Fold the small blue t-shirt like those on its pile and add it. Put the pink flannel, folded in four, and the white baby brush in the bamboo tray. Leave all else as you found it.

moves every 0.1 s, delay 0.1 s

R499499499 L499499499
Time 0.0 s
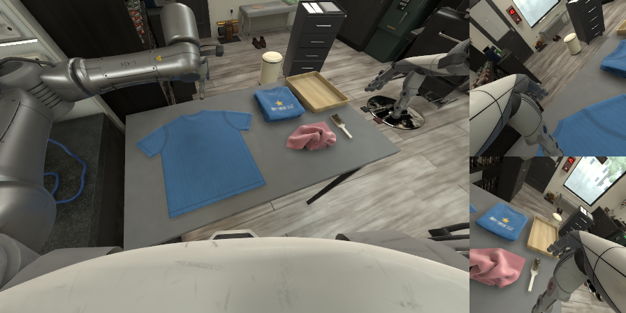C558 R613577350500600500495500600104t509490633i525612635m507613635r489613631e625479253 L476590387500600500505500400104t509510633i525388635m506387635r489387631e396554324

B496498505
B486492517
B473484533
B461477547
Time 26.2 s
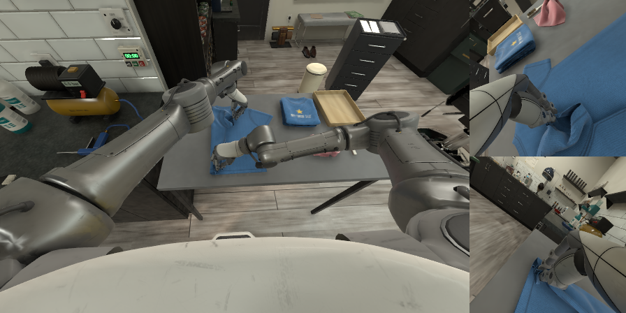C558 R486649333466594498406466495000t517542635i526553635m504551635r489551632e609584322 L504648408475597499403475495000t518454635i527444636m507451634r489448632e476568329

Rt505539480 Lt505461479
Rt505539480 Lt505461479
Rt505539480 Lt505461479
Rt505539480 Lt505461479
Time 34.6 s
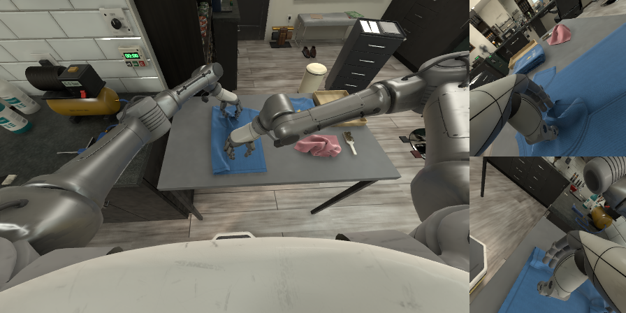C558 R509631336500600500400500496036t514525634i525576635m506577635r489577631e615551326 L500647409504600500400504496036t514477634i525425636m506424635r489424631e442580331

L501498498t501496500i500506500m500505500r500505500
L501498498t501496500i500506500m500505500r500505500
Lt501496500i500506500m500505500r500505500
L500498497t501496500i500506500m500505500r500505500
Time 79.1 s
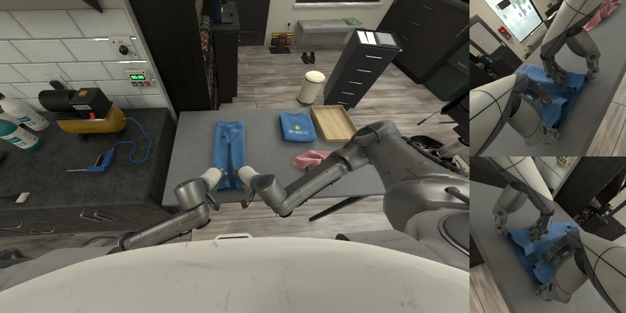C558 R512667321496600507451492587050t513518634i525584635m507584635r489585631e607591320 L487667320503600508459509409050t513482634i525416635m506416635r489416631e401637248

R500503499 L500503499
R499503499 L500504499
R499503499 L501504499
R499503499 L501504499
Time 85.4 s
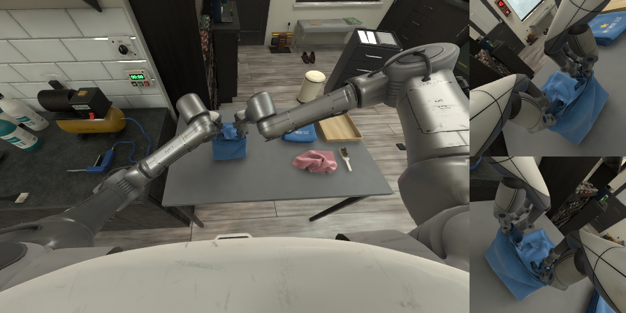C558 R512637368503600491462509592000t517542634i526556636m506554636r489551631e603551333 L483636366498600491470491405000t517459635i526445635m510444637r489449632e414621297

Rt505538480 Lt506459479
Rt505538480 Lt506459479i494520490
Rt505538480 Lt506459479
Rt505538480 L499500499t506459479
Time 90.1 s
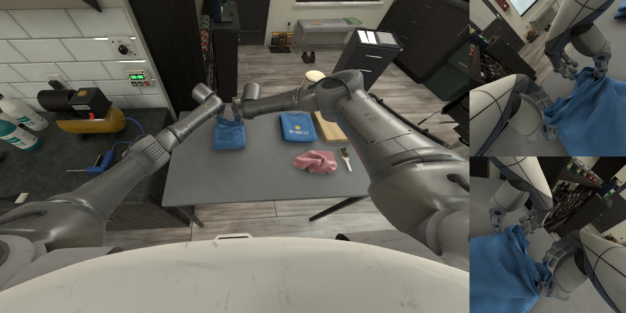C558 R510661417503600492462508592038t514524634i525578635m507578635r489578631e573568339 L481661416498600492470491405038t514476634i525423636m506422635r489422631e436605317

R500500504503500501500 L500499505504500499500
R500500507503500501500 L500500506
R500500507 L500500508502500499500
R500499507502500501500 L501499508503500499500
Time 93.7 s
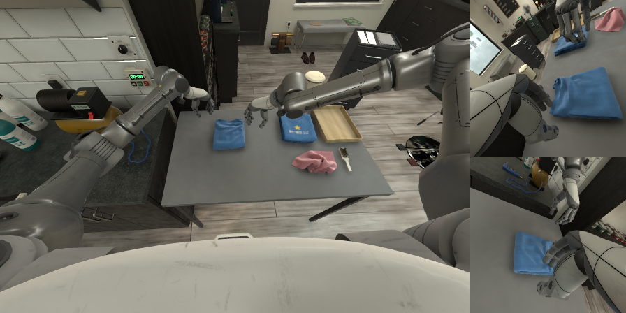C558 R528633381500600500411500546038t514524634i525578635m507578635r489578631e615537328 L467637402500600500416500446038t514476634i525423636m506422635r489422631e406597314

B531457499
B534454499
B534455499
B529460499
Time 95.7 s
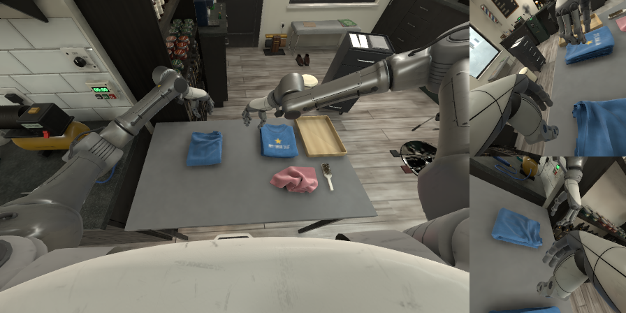C558 R525634379500600500410500544041t514522634i525579635m506580635r489580631e612538328 L466637401500600500415500448041t514478634i525420636m507420635r489420632e403597312

R461501482500493498500 L485501490500507499500
R458502482500492499500i500502500 L486503490500508498500
R458503482500493499500 L486504490500508498500
R460504482500493499500e468506514 L487504491500507498500
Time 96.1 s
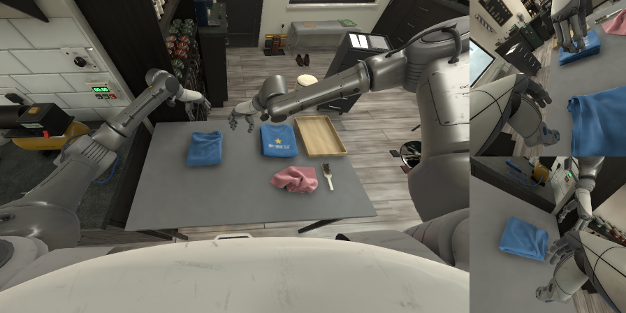C558 R510634373502600500407502536055t513515634i525586635m506586635r489587631e603541333 L461638398502600500410502456055t513484634i525414636m507413635r489413632e399597310

R461505483500492499500e464502514 L489505491501507498500
R462506484500492499500 L489506491501508499500
R463507484500493499500 L490507491500508499500
R464507485500493499500 L492508492500508498500
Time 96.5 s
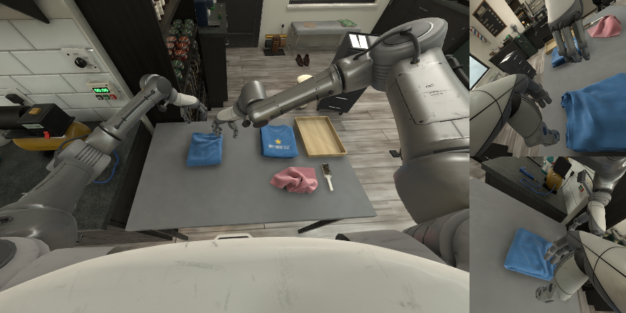C558 R493638366504600500403504525056t513515634i525587635m506587635r489587631e590544338 L456641394505600501406505466055t513485634i525414636m507413635r489413632e396598307

R465507487500492499500 L493508492500507498500
R466508488500492499500 L494509493500507499500
R467509489500493499500 L495510493500508499500
R468510490500493499500e460501504 L496510493501508498500
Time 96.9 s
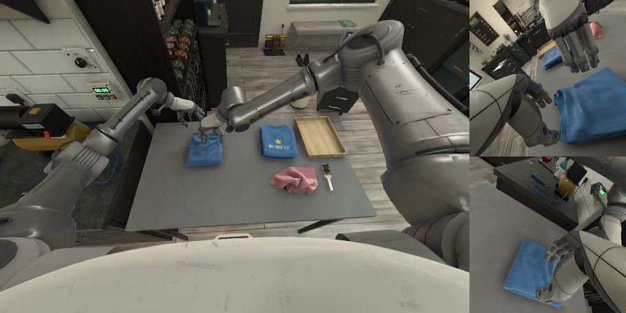C558 R478641361507600500401507514056t513515634i525587635m506587635r489587631e575546342 L452645391507600501403507476055t513485634i525414636m507413635r489413632e395598305

R469510491500493499500e457500501 L497510493501507498500
R469511491500493499500e458502500 L498511494500507499500e505504504
R471515492500494498500e460508499 L499512495500507499500
R472518494501494498500e462514496 L501512496501506499500
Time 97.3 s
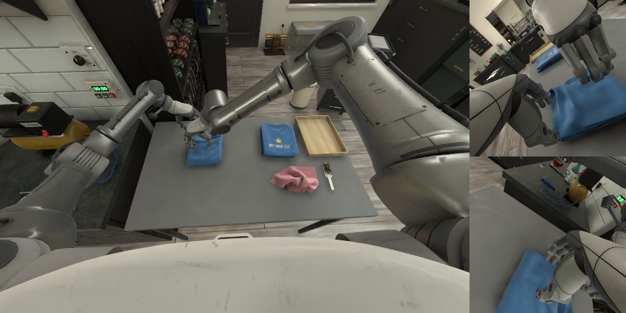C558 R465645357509600500400509504056t513515634i525587635m506587635r489587631e558544342 L451649389510599501401510487055t513485634i525414636m507413635r489413632e396599305

R477524494500495499500e468521495 L502517494500504499500
R480524495500496499500 L501516496
R485521496 L501514497500501500500
R489515496501498499500 L501510497500501500500
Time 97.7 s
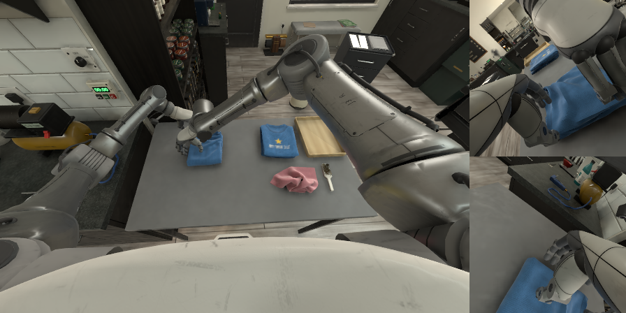C558 R454655356511599500401511497056t513515634i525587635m506587635r489587631e544552341 L451657388512599500401512494055t513485634i525414636m507413635r489413632e398601305

R495507498 L501505498501501500500
hold
L501499499500500500500
L501498499
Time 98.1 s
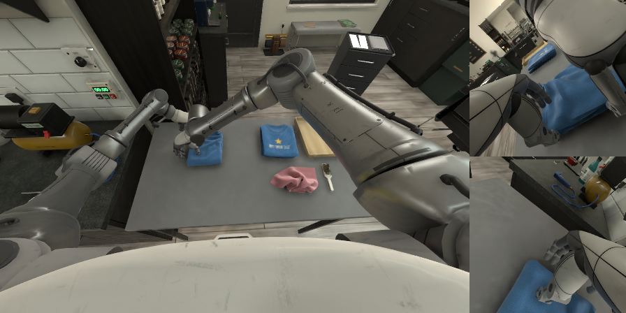C558 R451660355513599500401513495056t513515634i525587635m506587635r489587631e540557339 L451660387512599501401512495055t513485634i525414636m507413635r489413632e399602305

hold
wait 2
R502499498
R503499498 L502498499
hold
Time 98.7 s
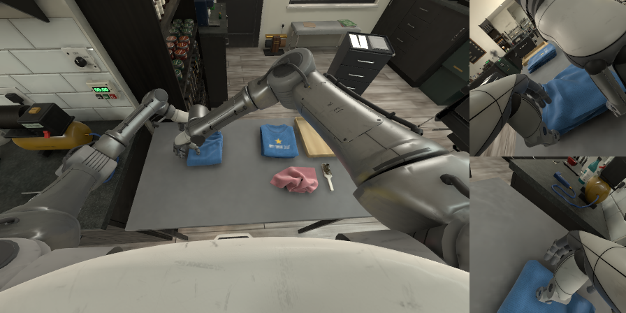C558 R451660355512599501401512495056t513515634i525587635m506587635r489587631e540557339 L451660387512599500401512495055t513485634i525414636m507413635r489413632e399602305

hold
hold
R501502498 L501502499
R501505498 L501505498
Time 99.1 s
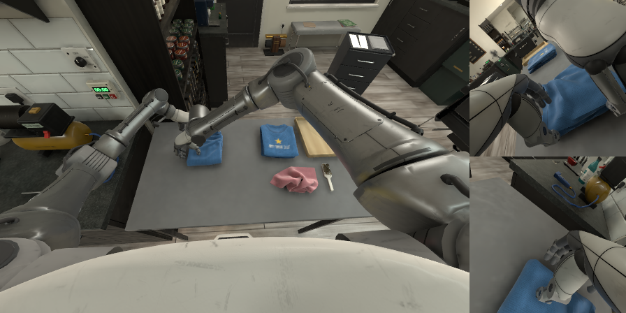C558 R451660355512599501401512495056t513515634i525587635m506587635r489587631e541557339 L451660387512599500401512495055t513485634i525414636m507413635r489413632e399602305

R501506498 L501507498
R501506498 L501507498
R501506498 L501506499
R501507498 L501506499
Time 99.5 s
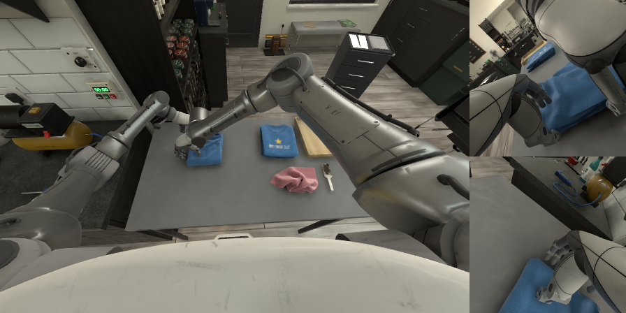C558 R451663355512599501401512495056t513515634i525587635m506587635r489587631e540559339 L451663387512599500401512495055t513485634i525414636m507413635r489413632e400603305

R501507499 L501506498
R501506498 L501507498
R501506498 L501507498
R501506498 L501506499
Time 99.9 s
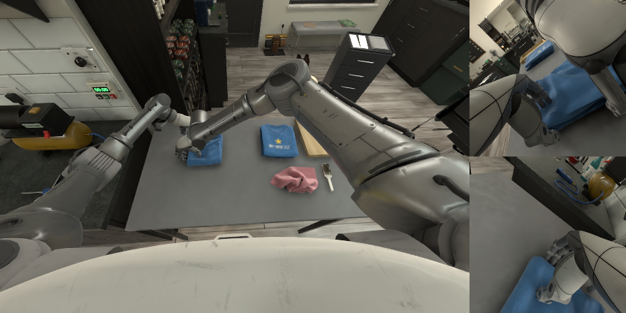C558 R451666355512599501401512495056t513515634i525587635m506587635r489587631e540562338 L451666387512599500401512495055t513485634i525414636m507413635r489413632e401604305

L501503499
hold
hold
R501501499t500501500 L501501498
R501503499 L501502498
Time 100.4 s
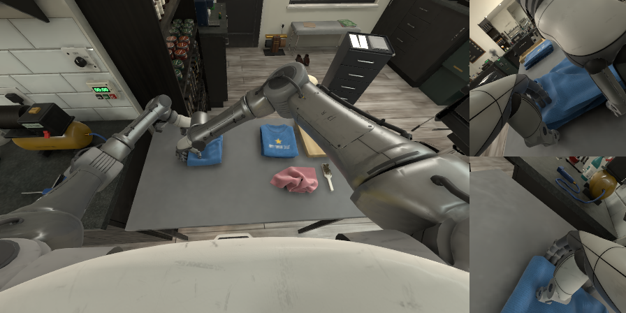C558 R451667355512599501401512495056t513514634i525587635m506587635r489587631e539563338 L451668387512599500401512495055t513485634i525413636m507413635r489413632e402605305

L501502499
hold
Lt500501500
hold
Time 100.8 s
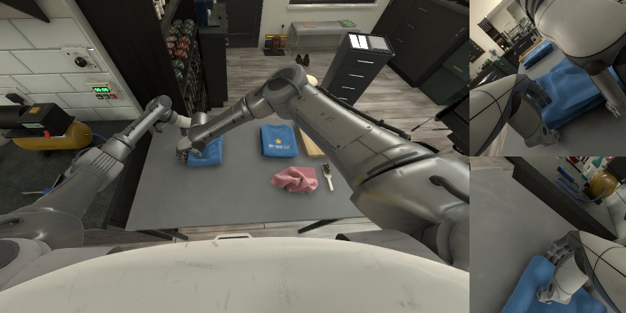C558 R451668356513599501401513495056t513514634i525587635m506586635r489587631e539564338 L451668387512599500401512495055t513484634i525413636m507413635r489413632e403605306

Rt500502500i500499500m500499500r500499500 Lt500498500i500501500m500501500r500501500
R502501498t501505500i500495500m500495500r500496500 L502501499500500499500t501495500i500505500m500504500r500505500
R503501498500500499500r500495500 L503501499m500505500
Rt501505500i500495500m500495500r500495500 L504502499500500498500i500505500m500505500r500505500
R503502499500500498500t501505500i500495500m500495500r500495500 Lt501496500i500506500m500505500r500505500
R504502499i500495500m500495500r500495500 L503502498500500497500t501496500i500506500m500505500r500505500
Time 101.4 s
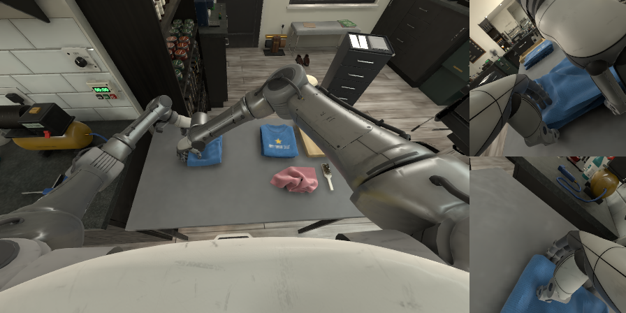C558 R451668355513599501401513495050t513517634i525583635m506582635r489583631e539564338 L452668387513599500401513495049t513483634i525417636m507417635r489417632e403605306

R504503499500500498500t501505500i500495500m500495500r500495500 L504503498i500506500m500505500r500506500
R504503499500500498500t501505500i500495500m500495500r500495500 L504503499500500498500t501495500i500506500m500505500r500506500
R505503499500500498500t501505500i500495500m500495500r500495500e495499499 L504504499500500498500i500506500m500505500r500506500
R505503499501500498500t501506500i500495500m500495500r500495500e496498499 L504504499500500497500t501494500i500507500m500505500r500506500
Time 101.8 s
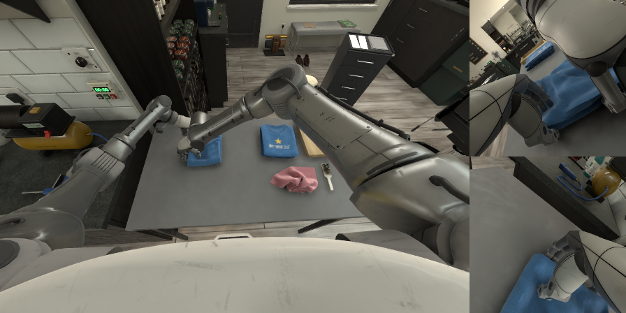C558 R452668356515599501401515495042t514520634i525579635m506576635r489577631e538564338 L452668388515599501401515495044t513483634i525423636m507423635r489424632e403605306

R504503499501500497500t501506500i500495500m500495500r500495500 L504504498500500497500t501494500i500507499m500505500r500506500
R504503499t501506500i500495500m500495500r500495500 L504504498500500497500t501493500i500507499m500505500r500506500
R505503498500500498500t501506500i500495500m500495500r500495500 L504504498500500497500i500507500m500505500r500506500
R505503498500500498500t501507500i500495500m500494500r500495500 L505505499500500497500t501492500m500505500r500506500
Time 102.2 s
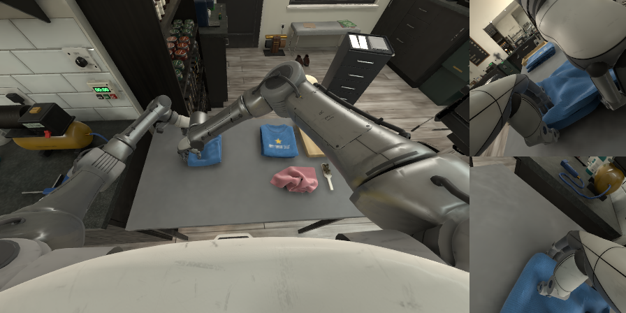C558 R453668356518598501402518495030t514525635i525573635m506569636r489569631e537563338 L453668388517599501402517495035t513482634i525431635m507430635r489433632e404606306

R504503499500500498500t501507499i500496500m500494499r500495500 L505505499500500497500t501492500i499506500m500505500r500506500
R504503499500500498500t501507499i500496500m500494499r500495500 L505505498500500496500t501492500i499507499m500505500r500506500
R504503498500500498500t501507499i500496500m500494499r500495500 L504505498t501491500i500507500m500505500r500506500
R504502498500500498500t500502500i500496500m500495500r500495500 L504505498500500497500t502491500i500507500m500505500r500506499
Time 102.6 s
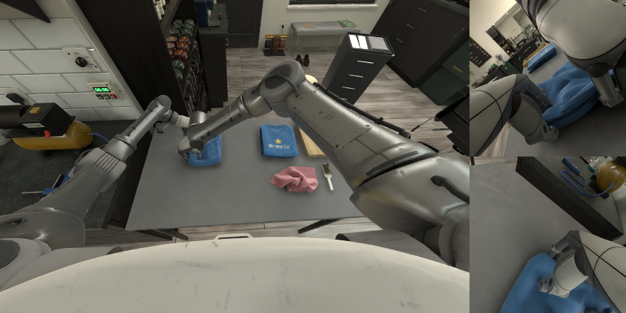C558 R454668356520598501402520495020t515529635i525567635m506563635r489563631e536562338 L454668388520598501402520495025t514478635i525438636m507437635r489440632e404606306

R504502498500501498500i500496500m500495500r500495500 L505505498500500497500t502490499i500507499m500505500r500506499
R504502499500501498500i500495500m500495500r500495500 L505505498500500497500t502490500i499509498m500506500r500505500
R504502499i500495500m500494499r500494500 L505505498500500497500t502491500m500506500
R504502499500500499500i500495500m500493499r500494500 Lt501496499i499503499m500506499
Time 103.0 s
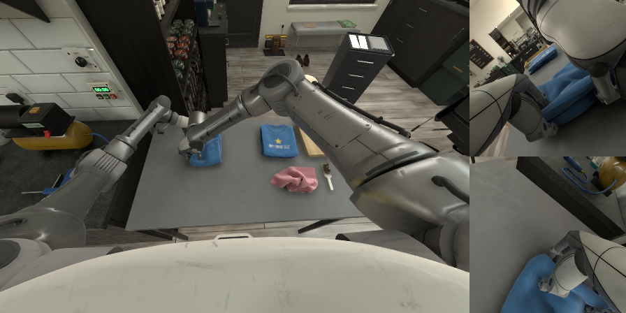C558 R455669356523597501403523496015t515529635i525562635m506559636r489558632e536561338 L455668388522598501403522495013t515472635i526443636m507442636r489447631e405607306

Ri500495500m500493499r500495499 Lt502483496i498509497m499505498
Ri500494500 Lt504468490i496516493m499508495
Ri499494499 Lt506457482i494522489m499511493
Rt501507499i499495499m500497499 Lt506458482i495522489m499511494
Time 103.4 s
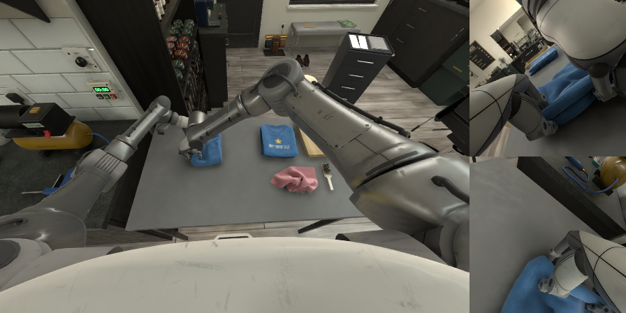C558 R455669356524597501403524495013t515527635i525558636m507554637r489553632e536561338 L456668388523597501403523495008t515470635i525447635m506446636r489448632e405607306

Rt502520496i498493497m500494497 L501504499500500499500t505458482i498522489
Rt504534489i496486493m499490494 Lt505459482m499511494
Rt506545481i495479489m498486492 Lt505458482m501512494
Rt506543481 Lt505458482
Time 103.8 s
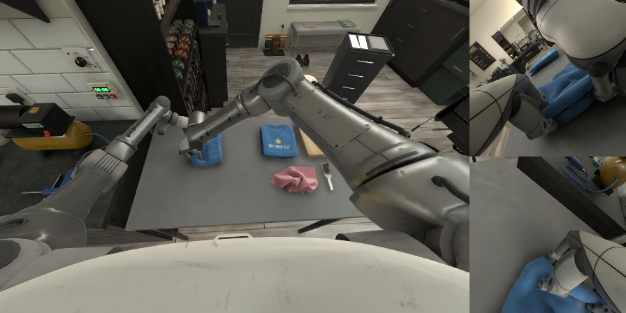C558 R455669356524597501403524495007t515530635i524553635m507553636r489553632e535561338 L456668388524597501403524495004t516468635i525448635m506446635r489448632e405607306

R502501499t505542482 Lt506458481m496512494
R502499499t505542482i496480490 L501501498t506458481
R503496498500500501500t505542482i495479490 L502498498500501501500t506458481m496513494
R504492498500500502500t505542481 L503493498t506458481
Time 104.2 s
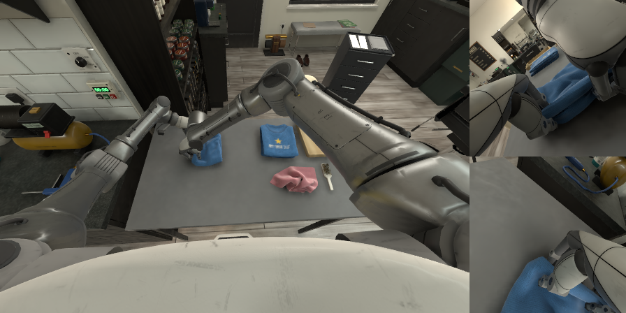C558 R455668356524597501403524495005t516532635i524553635m508554637r489553632e535561338 L456668388524597501403524495004t516467635i525448635m509447635r489447632e405607305

R505488498500500502500t506542481i494479489 L504489498500500502500t506457481
R506485498500500502500t506543481 L505486499500500502500t506457481
R506484498500500502500t506543481 L505484499500500502500t506457481
R507484498499500503500t506543481e510491504 L506483499500500503500t506457481
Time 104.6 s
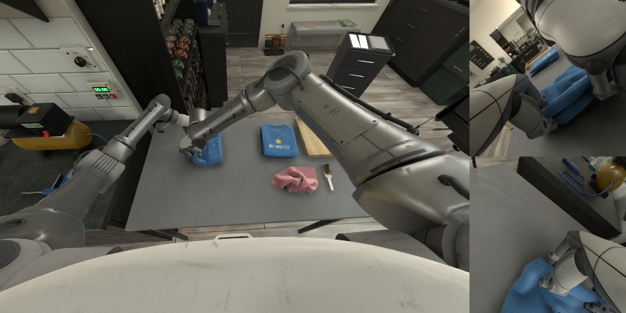C558 R457664355522598501403522495004t515532635i525551635m508554637r489553632e539557339 L457664387522598501403522495004t516467635i525448635m509447636r489447632e403606304

R508485498499500503500t506543481 L507484499500500503500t506457481e499493506
R509485498500500503500t506543481 L509485500500501503500t506457481
R510485499500500503500t506543481 L510485500500501503500t506457481
R511488498500500503500t506543481 L510487499500500503500t506457481
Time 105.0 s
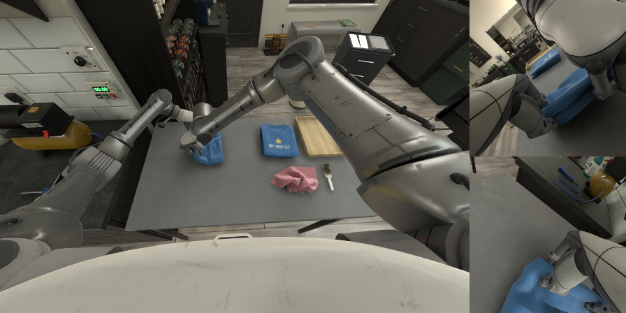C558 R459658355518598501402518495004t516533635i525552635m508554637r489553632e544551341 L459658387518598501402518495004t516467635i525447635m509447636r489447632e402604306

R510489498t506543481 L509488499t506457481
R508492498500500502500t506543481 L508491499500500501500t506457481
R506495497t506543481 L506494499500500501500t506457480
R505497498t506543481 L504496500t506457480
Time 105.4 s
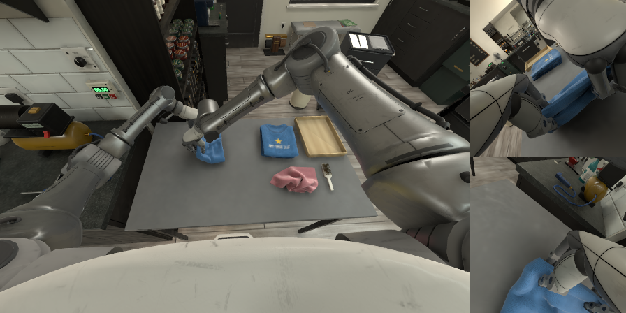C558 R462654355515599501401515495004t516533635i525552635m509554637r489553632e550548342 L462654387515599501401515495004t516467635i525447635m509446636r489447632e401603307

Rt506543481 Lt506457480
Rt506543481i493479489 Lt506457480
Rt506543481 Lt506457480
Rt506543480 Lt506457480
Rt506543480 Lt506457480
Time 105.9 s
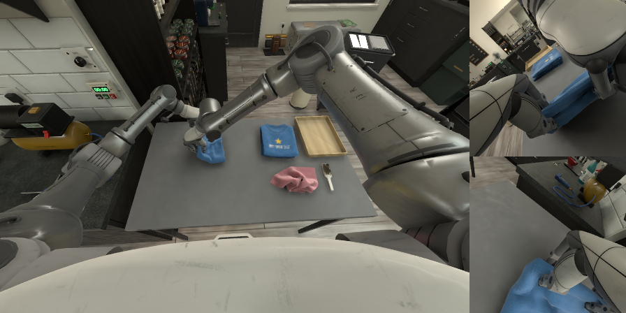C558 R463653355514599501401514495004t516533635i526552635m509554637r489553632e551548342 L463653388514599501401514495004t516467635i525447635m509446636r489447632e402602307

Rt506543480 Lt506457480
Rt506543480 Lt506457480
Rt506543480 Lt506457480
R501499498t506543480 Lt506457480
Rt506543480 Lt506457480
Rt506543480 Lt506457480
Rt506543480 Lt506457480
Rt506543480 Lt506457480
Rt506543480 Lt506457480
Rt506543480 Lt506457480
Rt506543480 Lt506457480
Rt506543480 Lt506457480
Rt506543480 Lt506457480
Rt506543480 Lt506457480
Rt506543480 Lt506457480
Rt506543480 Lt506457480
Rt506543480 Lt506457480
Rt506543480 Lt506457480
Rt506543480 Lt506457480
Rt506543480 Lt506457480
Rt506543480 Lt506457480
Rt506543480 Lt506457480
R503498498t506543480 L502497499500501501500t506457480
R506495498500500501500t506543480 L505494499t506457480
R510490499500500502500t506543480 L510489499500500502500t506457480
R514486499500500503500t506543480 L514485499500500503500t506457480
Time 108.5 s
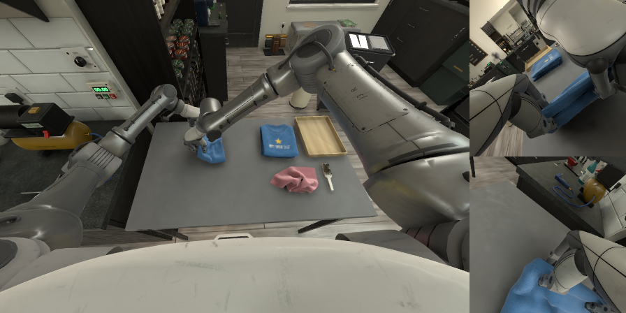C558 R464652355514599501401514495004t516533635i526552635m509555637r489553632e552547342 L464652388514599501401514495004t516467635i525447635m509446636r489447632e402602307

R516482499499500503500t506543480 L516482500500500503500t506457480
R517480500499500503500t506543480 L517479501500500503500t506457480
R517478500500500503500t506543480 L516477501500500504500t506457480
R516477500500500504500t506543480e520485499 L516476501500501504500t506457480
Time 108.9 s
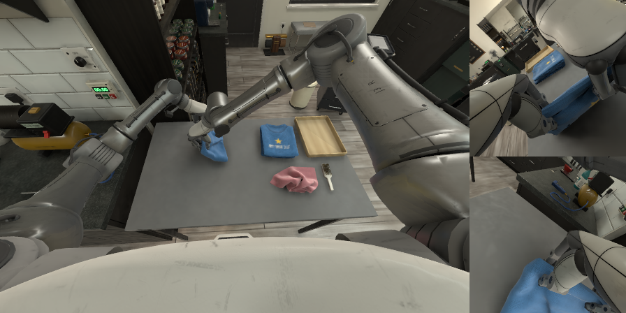C558 R470645356509600501401509495004t516533635i526552635m509555637r489553632e560543342 L470645388509600501401509495004t516467635i525447635m509446636r489447632e404599310

R514476500499501504500t506543480 L516476502500501504500t506457480
R513476501499501504500t506543480 L515475503500501504500t506457480
R511475502500501504500t506543480 L513475504500501504500t506457480
R508475503500501503500t506543480 L511474505500502503500t506457480
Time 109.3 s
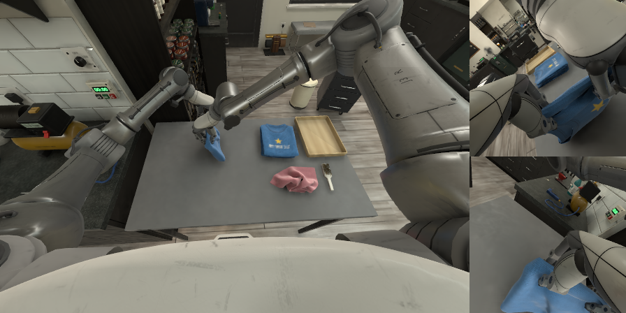C558 R475636357503600500400504496004t516533635i526552635m509555637r489553632e570536341 L476635389504600500400504495004t516467635i525447635m509446636r489447632e406594315

R505476503499501502500t506543480 L509476505500502502500t506457480
R503478504500501501500t506543480 L507477505t506457480
R501481503500501500500t506543480 L505481505500501501500t506457480
R500485502t506543480 L503485504t506457480
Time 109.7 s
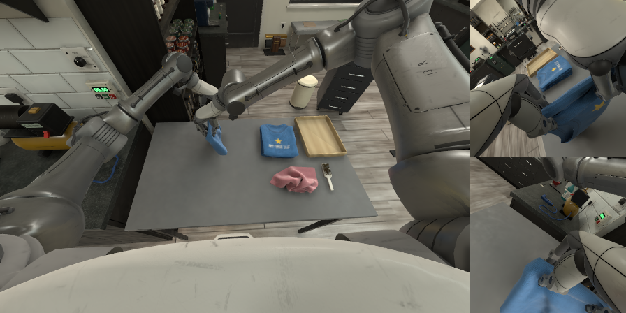C558 R477626359500600500400500497004t516533635i526552635m509555637r489553632e575530340 L479626392500600500400500497004t516467635i525447635m509446636r489447632e410588320

R500491501500501500500t506543480e498498500 L502490502500501500500t506457480
Rt506543480e498499500 Lt506457480
R500498498t506543480 Lt506457480
Rt506543480 Lt506457480
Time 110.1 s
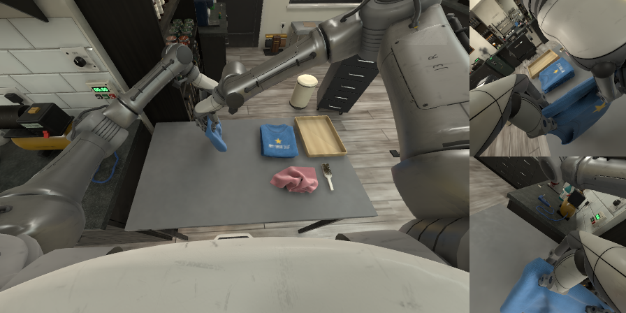C558 R477622361500600500400500499004t516533635i526552635m509555637r489553632e575528340 L480622393500600500400500498004t516467635i525447635m509446636r489447632e411585322

Rt506543480 Lt506457480
Rt506543480 Lt506457480
Rt506543480 Lt506457480
Rt506543480 Lt506457480
Rt506543480 Lt506457480
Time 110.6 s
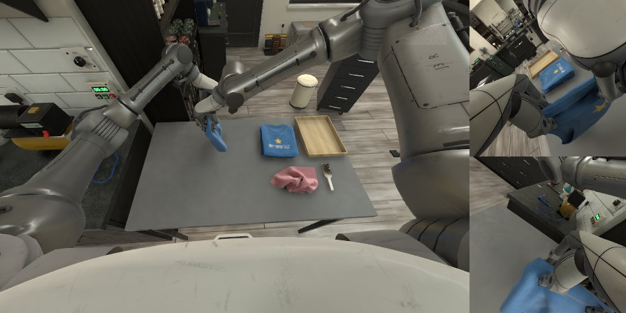C558 R477621361500600500400500499004t516533635i526552635m509555637r489553632e575527340 L480622393500600500400500498004t516467635i525447635m509446636r489447632e411585322

Rt506543480 Lt506457480
Rt506543480 Lt506457480
Rt506543480 Lt506457480 B500498500
Rt506543480 Lt506457480 B500490500
Rt506543480 Lt506457480 B500476500
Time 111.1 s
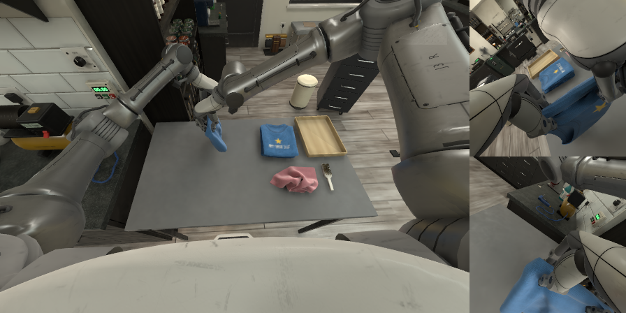C558 R477621360500600500400500499004t516533635i526552635m509555637r489553632e576527340 L480622393500600500400500498004t516467635i525447635m509446636r489447632e411585322

Rt506543480 Lt506457480 B500462500
Rt506543480 Lt506457480 B500452500
Rt506543480 Lt506457480 B500443500
Rt506543480 Lt506457480 B500438500
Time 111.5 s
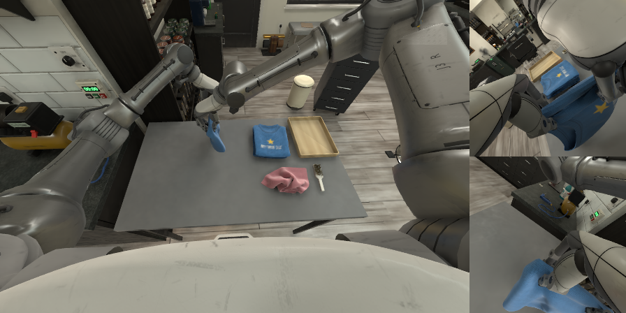C558 R478621361500600500400500499004t516533635i526552635m509555637r489553632e577527339 L481622393500600500400500498004t516467635i525447635m509446636r489447632e413585322

Rt506543480 Lt506457480 B500436501
Rt506543480 Lt506457480 B500438501
Rt506543480 Lt506457480 B500444500
Rt506543480 Lt506457480 B500452500
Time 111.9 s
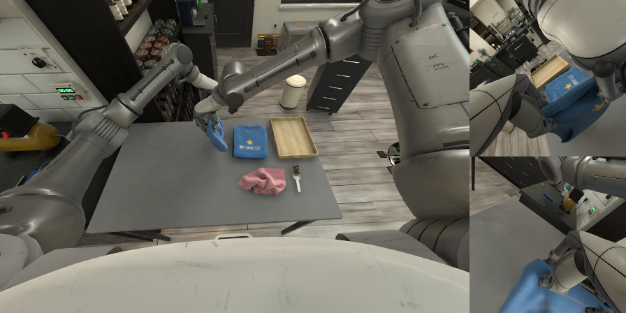C558 R477621360500600500400500499004t516533635i526552635m509555637r489553632e575527339 L480622393500600500400500498004t516467635i525447635m509446636r489447632e411585322

Rt506543480 Lt506457480 B500463500
Rt506543480 Lt506457480 B500476500
Rt506543480 Lt506457480
Rt506543480 Lt506457480
